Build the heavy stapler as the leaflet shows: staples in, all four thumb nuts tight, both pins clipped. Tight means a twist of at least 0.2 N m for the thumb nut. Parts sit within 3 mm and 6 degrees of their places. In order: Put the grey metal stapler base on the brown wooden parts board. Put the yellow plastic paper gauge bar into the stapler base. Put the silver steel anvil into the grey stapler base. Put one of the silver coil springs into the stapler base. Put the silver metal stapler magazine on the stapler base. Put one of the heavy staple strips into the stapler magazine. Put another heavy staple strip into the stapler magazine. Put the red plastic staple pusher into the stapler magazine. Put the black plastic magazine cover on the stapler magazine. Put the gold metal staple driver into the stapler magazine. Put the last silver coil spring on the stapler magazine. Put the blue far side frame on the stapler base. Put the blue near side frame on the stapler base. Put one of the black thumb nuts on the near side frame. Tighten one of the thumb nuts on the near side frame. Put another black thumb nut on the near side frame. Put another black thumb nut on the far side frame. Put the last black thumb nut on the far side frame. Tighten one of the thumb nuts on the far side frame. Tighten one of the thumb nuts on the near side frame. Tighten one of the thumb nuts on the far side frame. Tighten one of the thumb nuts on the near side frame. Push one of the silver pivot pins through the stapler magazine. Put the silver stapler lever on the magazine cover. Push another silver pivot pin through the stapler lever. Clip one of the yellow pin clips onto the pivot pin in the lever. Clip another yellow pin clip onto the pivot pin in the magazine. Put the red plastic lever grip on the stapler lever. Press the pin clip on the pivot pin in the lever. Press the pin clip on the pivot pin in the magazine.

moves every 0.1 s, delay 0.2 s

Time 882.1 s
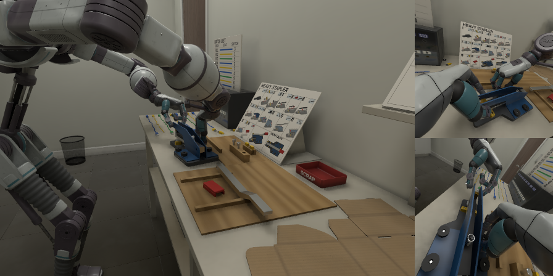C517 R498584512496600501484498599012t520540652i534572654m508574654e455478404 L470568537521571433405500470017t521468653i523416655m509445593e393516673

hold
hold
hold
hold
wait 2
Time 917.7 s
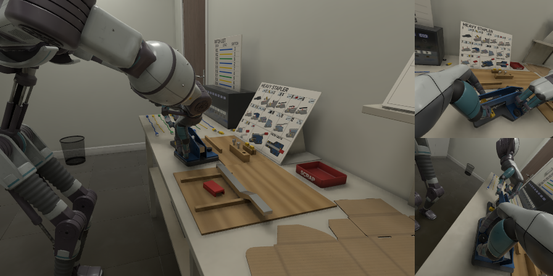C517 R482583487501600502472499596035t520531653i533585654m509588654e436477380 L470568537521571433405500470017t521468653i523416654m509445593e393516673

hold
Ri500498501
Li500500501
hold
hold
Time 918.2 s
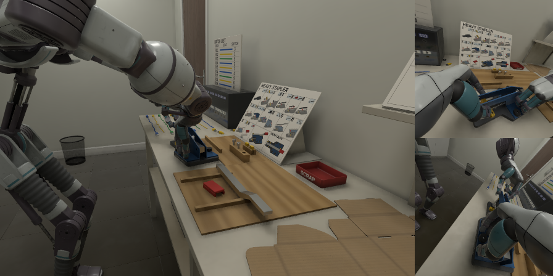C517 R482583487501600502472499596034t521531653i533585655m509585654e436477381 L470568537521571433405500470017t521468653i523416654m509445593e393516673

hold
Li500500499
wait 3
R500497500 Lt500502500i500498500
R500494500 Lt500505500i499495500
R500490500 Lt500508500i499492500
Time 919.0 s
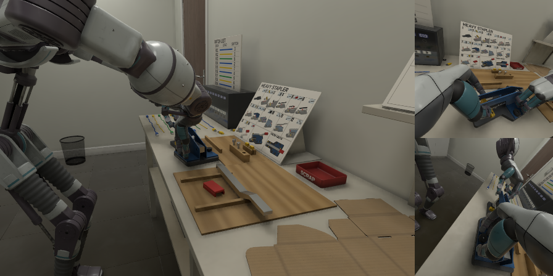C517 R482583487501600502472499596033t521531653i533584655m509585654e436477381 L470568537521571433405500470017t521468653i523416654m509445593e393516673

R501485500 Lt500510500i498490500
R505476498 Li499493500
R509467496e495487496
R515464496500502502500 L499499501
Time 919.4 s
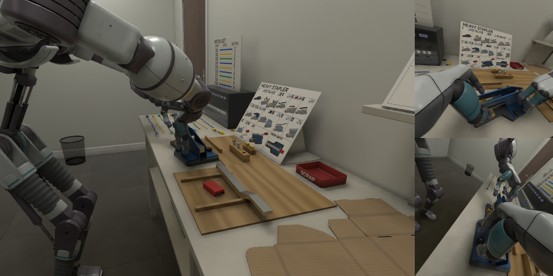C517 R482578486501600502472499596033t521531653i533584655m509585654e435476380 L470568537521571433405500470031t521477653i522407654m509445593e393516673

R521466499499505505500 L499497503
R528476503499509509500e513491512 L498495506
R533484507499512511500 L498492508e494492506
R535490508498513513500 L498491509
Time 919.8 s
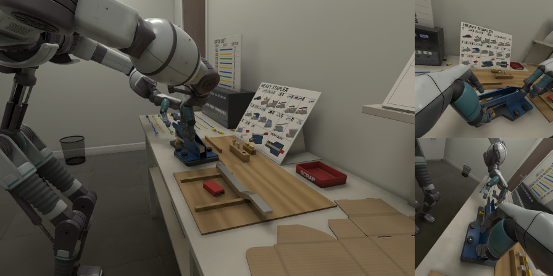C517 R488564485497600501477498597033t521531653i533584655m509585654e434471379 L469568538521571433405500470034t521480653i521405654m509445593e393516673

R535489507498513512500 L498487509
R533494506498513513500 L495490511
R534492507499514512500 L495485514
R531492507499514511500 L495481518
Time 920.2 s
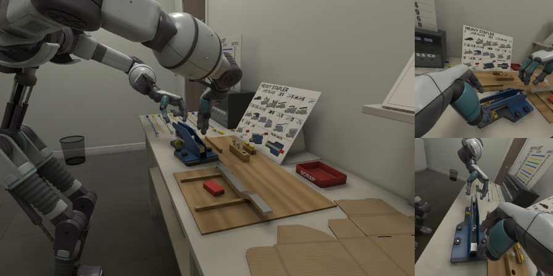C517 R501560488480598502495497600033t521531653i533584655m509585654e442469387 L468564542521571433405500470034t521480653i521405654m509445593e390512676

R527495506499514510500e511511513 L494479519
R522498505501515508500 L494478520e480477514
R516501504503516507500 L493479519
R513500503505516506500 L494479519
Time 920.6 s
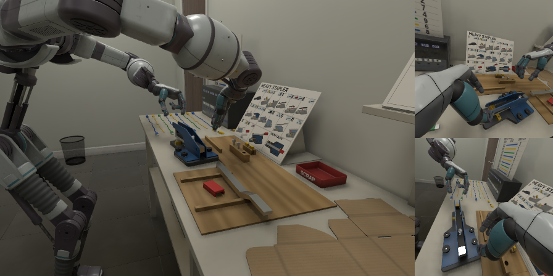C517 R513557491465593506515499599033t521531653i533584655m509585654e448471395 L466556549521571433405500470034t521480653i521405654m509445593e383506681

R512502502505516506500e494513492 L494481518
R512502502504517505500e493517491 L495485513
R512503503504517505500e492519490 L497491509
R512501503505517505500 L499495504
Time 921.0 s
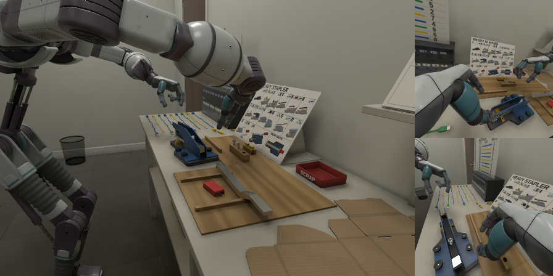C517 R519557492459589520537496593033t521531653i533584655m509585654e448476394 L464548556521571433405500470034t521480653i521405654m509445593e375498686

R511504503505516506500e494514493
R512501503505516506500
R511503503504516506500e494511494 L500501500
R511503503504517506500
